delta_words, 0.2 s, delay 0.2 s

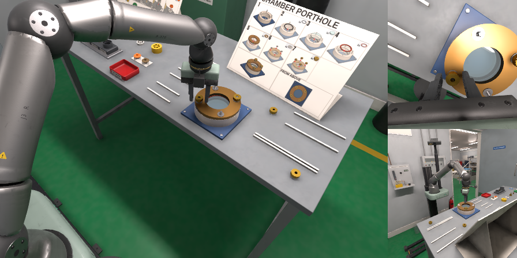R 28 546 603, 0 100 0, 99 0 -11, 39. Base. Camera 621, 2 76 65, 100 -2 0

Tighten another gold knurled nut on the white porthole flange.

R right 0 ccw 42 close 5 B500500500
